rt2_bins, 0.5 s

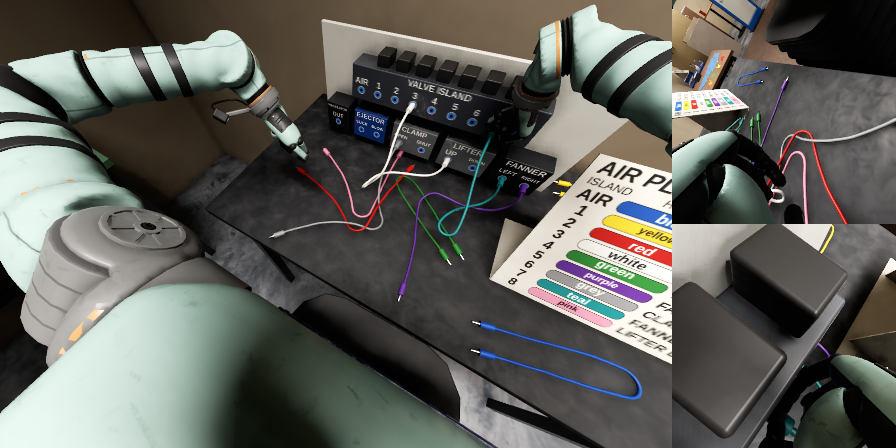R 650 -42 172, 22 55 -80, -1 -82 -57, 1, tips 17 30 90, 17 50 92, 6 38 52. L 393 334 162, 21 5 -98, 17 98 8, 11, tips 14 -23 90, 14 -56 91, 5 -36 62. Base. Head 30 56. Camera 99 37 541, 41 28 -87, 50 -87 -4

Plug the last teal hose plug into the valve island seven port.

0 128 128 129 128 128 128 209 127 118 129 127 139 129 128 128 132 128 128 128 128 128 128 222 128 128 128 128 128 128 128 128 128 128 128 128 128 128
